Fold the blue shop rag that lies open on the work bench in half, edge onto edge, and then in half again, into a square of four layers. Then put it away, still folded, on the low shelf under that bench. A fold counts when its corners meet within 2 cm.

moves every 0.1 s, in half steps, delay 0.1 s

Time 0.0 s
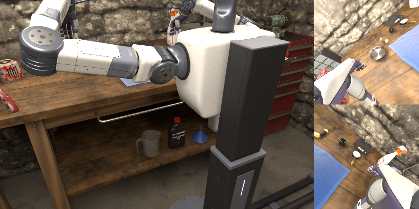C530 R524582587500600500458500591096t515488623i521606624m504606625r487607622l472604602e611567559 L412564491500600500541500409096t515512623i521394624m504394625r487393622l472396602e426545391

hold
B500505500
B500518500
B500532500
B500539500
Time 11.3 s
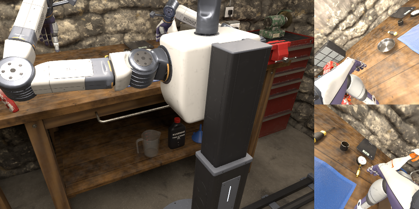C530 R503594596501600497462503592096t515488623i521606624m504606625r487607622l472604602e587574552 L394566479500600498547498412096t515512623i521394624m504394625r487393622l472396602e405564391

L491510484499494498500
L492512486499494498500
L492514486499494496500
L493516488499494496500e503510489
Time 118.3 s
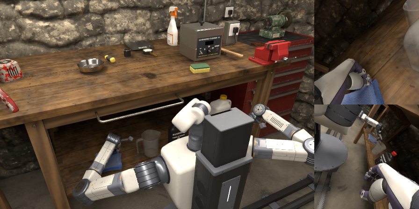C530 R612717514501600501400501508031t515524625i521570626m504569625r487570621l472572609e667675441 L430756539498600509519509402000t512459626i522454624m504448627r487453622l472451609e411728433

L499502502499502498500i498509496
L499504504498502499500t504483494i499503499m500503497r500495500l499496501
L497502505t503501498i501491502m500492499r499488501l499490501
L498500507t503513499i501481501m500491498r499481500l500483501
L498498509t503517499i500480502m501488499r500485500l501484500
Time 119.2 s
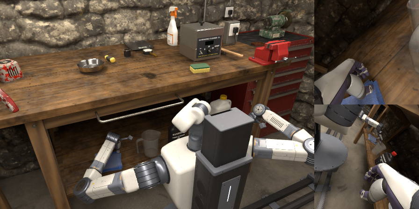C530 R612717514501600501400501508031t515524625i521570626m504569625r487570621l472572609e667675441 L429756541499600508518508402028t516475624i520431626m504432625r487433621l472432609e412728435

L498502507i500501500
L500502506
L499502504
L499506502
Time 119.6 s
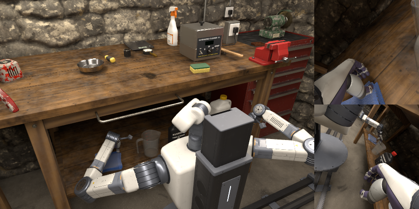C530 R612717514501600501400501508031t515524625i521570626m504569625r487570621l472572609e667675441 L429757543499600508518508402027t515474624i521432625m504432625r487432621l473430609e412728437

L498510501
L500510500
hold
L500486500
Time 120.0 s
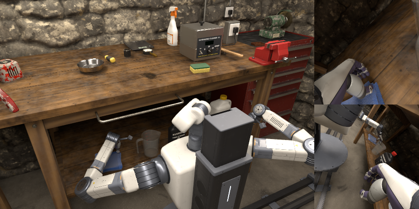C530 R612717514501600501400501508031t515524625i521570626m504569625r487570621l472572609e667675441 L429758543499600508518508402027t515474624i521432625m504432625r487432621l473430609e412728437

L499466498
L492446494498508501500
L484440488498514499500
L487458491498512499500
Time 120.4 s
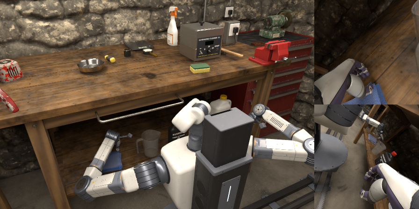C530 R612717514501600501400501509031t515524625i521570626m504569625r487570621l472572609e667675441 L428752543499600508516508402027t515474624i521432625m504432625r487432621l473430609e411726437

L495482495
hold
L500500500
L500502500502496499500t500503500i500497500m500497500r500497500l500497500
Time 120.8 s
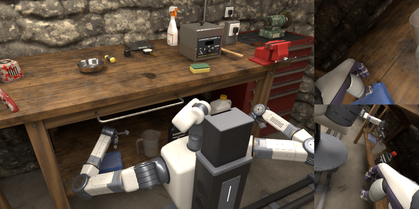C530 R612717514501600501400501508031t515524625i521570626m504569625r487570621l472572609e667675441 L427747541500600507511507401027t515474624i521432625m504432625r487432621l473430609e409723437

L505510503503484495500
L507516504504472491500t500502500m500498500e506512500
L512522505505466486500
L511522503507464486500
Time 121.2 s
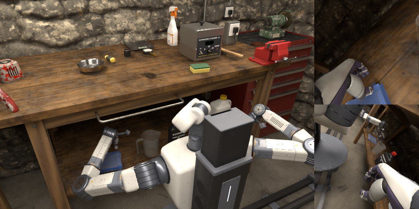C530 R612717514501600501400501509031t515524625i521570626m504569625r487570621l472572609e667675441 L428748542502600508521508403032t515477624i521430625m504430625r487429621l473427609e410725437

L514528505507464488500
L516534504508468490500
L511538503505482495500
L504536501
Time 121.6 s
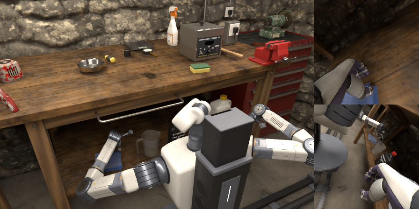C530 R612717514501600501400501508031t515524625i521570626m504569625r487570621l472572609e667675441 L431754543508599515546509412032t515477624i521430625m504430625r487429621l473427609e414730437

L498528499
L493522498500500500500
L496516499
L498510501
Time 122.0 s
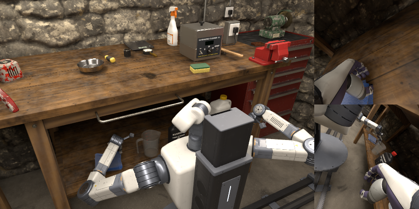C530 R612717514501600501400501508031t515524625i521570626m504569625r487570621l472572609e667675441 L431760543509598516548510413032t515477624i521430625m504430625r487429621l473427609e415733435

L500506500
hold
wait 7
L502502499502504499500t500499500r500504500l500504500
L503504497502506501500t500495500i500502500m500501500r500505500l500506500
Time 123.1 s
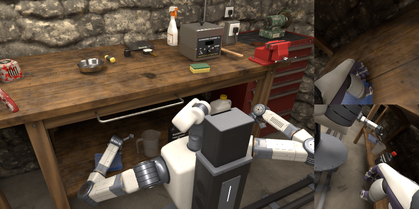C530 R612717514501600501400501509031t515524625i521570626m504569625r487570621l472572609e667675441 L430761543509598516548510413032t515476624i521430625m504430625r487429621l473427609e415733435

L503504495502508501500t500496500i500504500m500504500r500503500l500503500
L503504495502508501500t500494499m500502500r500503500l500503500
L503504497502508501500t501487497i500507499m500504499r500503500l500503500
L503502497502508501500t501481494i500510497m500505498r500504500
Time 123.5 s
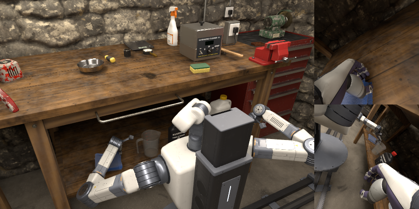C530 R612717514501600501400501508031t515524625i521570626m504569625r487570621l472572609e667675441 L431761542509598517543512411025t515472624i521433625m504432625r487434621l473432609e414733433

L503502495504510501500m500506498l500503500
L503500495504510501500t501490497i500506498r500503500l500503500
L503500495504508501500m500503500
L503500495502508501500i500502500m500502500r500502500l500502500
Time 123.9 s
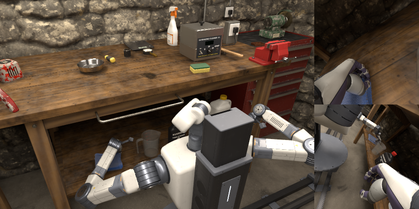C530 R612717514501600501400501508031t515524625i521570626m504569625r487570621l472572609e667675441 L432762541509598519537514408000t517455619i521442622m504438623r487438621l472436609e414733431

L503500495502508501500t500497500i500503500m500503500r500503500l500502500
L501500498502506501500i500504500l500502500
Lt500496499m500503500r500503500l500503500
L500500500t500495498i500505499m500503500r500503500l500503500
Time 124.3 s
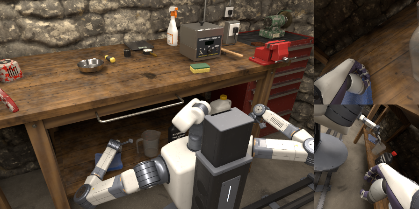C530 R612717514501600501400501509031t515524625i521570626m504569625r487570621l472572609e667675441 L432762541509597520532516407000t516454620i521443623m504441623r487441621l472439609e413732429

Li500506498r500503500l500503500
Lm500502500
Lt501496499i499505499r500502500l500502500
Lt500498500i499504499
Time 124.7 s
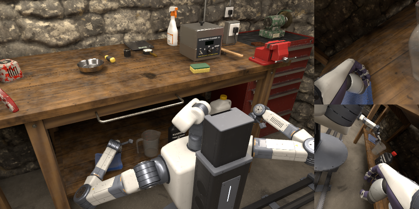C530 R612717514501600501400501508031t515524625i521570626m504569625r487570621l472572609e667675441 L432762541509597520532517407000t516453620i521444624m504444623r487444622l472443609e413732429

Lt500499500i499503499
L502494499t500504501i500500499m500497501r500498500l500497500
L502490501500502500500t500513503i500494501m500492502r500492500l500492500
L503490503t499518504i500490502m500489502r501492500l500488500
L501492504t499516503i500490502r500491500l500492500
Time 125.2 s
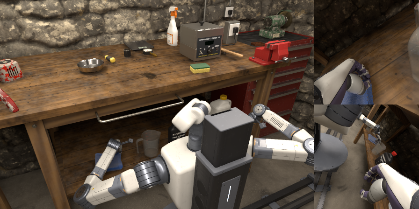C530 R612717514501600501400501509031t515524625i521570626m504569625r487570621l472572609e667675441 L433760541509597520531517406006t516461622i521441624m504439625r487440622l472438609e413732429

L502492506r500494500l500494500
L502490506
L502486506r500498500
L499480504
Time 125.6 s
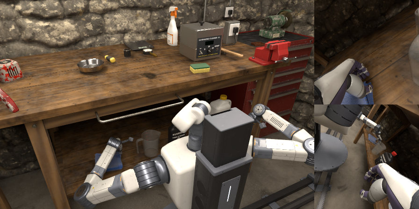C530 R612717514501600501400501508031t515524625i521570626m504569625r487570621l472572609e667675441 L433759542510597520531516406026t515473624i521433626m504433626r487433622l472430609e413731430

L497472503
L492464502
L484456502493508506500
L480456501485516512500
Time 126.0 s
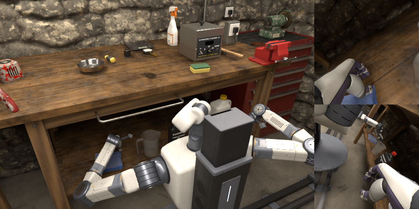C530 R612717514501600501400501508031t515524625i521570626m504569625r487570621l472572609e667675441 L432752543509598520531516406026t515474624i521433626m504433626r487432622l472430609e412729432

L478464502482522517500
L478478502484522517500
L486490502490514511500
hold
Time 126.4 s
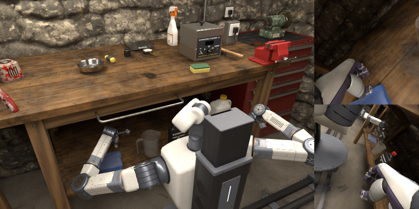C530 R612717514501600501400501508031t515524625i521570626m504569625r487570621l472572609e667675441 L427746542500600508515508401026t515474624i521433626m504433626r487432622l472430609e409723437

hold
L502500499509498502500
L503500497518496504500e495502472
L503500495524492506500
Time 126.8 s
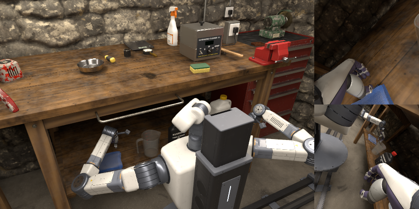C530 R612717514501600501400501508031t515524625i521570626m504569625r487570621l472572609e667675441 L427746543498599511515511402026t515474624i521433626m504433626r487432622l472430609e409722437

L504500493531490506500
L506502492533490506500
L506502492533492506500
L507502496533492508500
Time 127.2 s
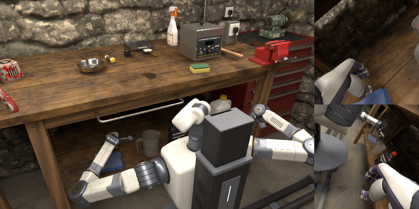C530 R612717514501600501400501509031t515524625i521570626m504569625r487570621l472572609e667675441 L428746542493595532521533408026t515474624i521433626m504433626r487432622l472430609e409725428

L507502494533492508500
L507504494533492508500
L507504494532490510500
L507504496532490510500
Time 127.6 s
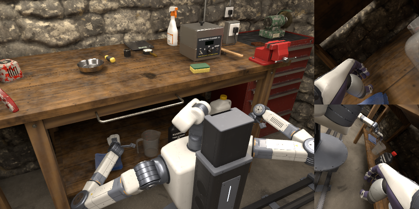C530 R612717514501600501400501509031t515524625i521570626m504569625r487570621l472572609e667675441 L429746542485584553523555419026t515474624i521433626m504433626r487432622l472430609e413732420

L507502496532490510500
L507504496534492512500
L507504496532492512500
L505504497528492511500
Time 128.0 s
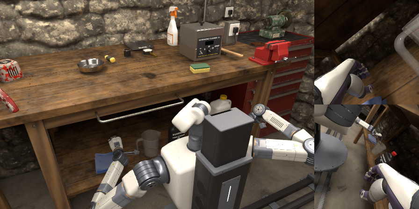C530 R612717514501600501400501509031t515524625i521570626m504569625r487570621l472572609e667675441 L430745541476568569523573436026t515474624i521433626m504433626r487432622l472430609e423745414

L505502497523492510500e565550487
L504502499519494507500
L502502499512496505500
L500502500507498504500
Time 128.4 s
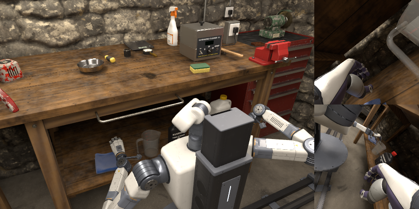C530 R612717514501600501400501508031t515524625i521570626m504569625r487570621l472572609e667675441 L431745541468555577521584449026t515474624i521433626m504433626r487432622l472430609e436756411

hold
hold
hold
L498500499491500496500t500505500i500495500m500495500r500495500l500495500
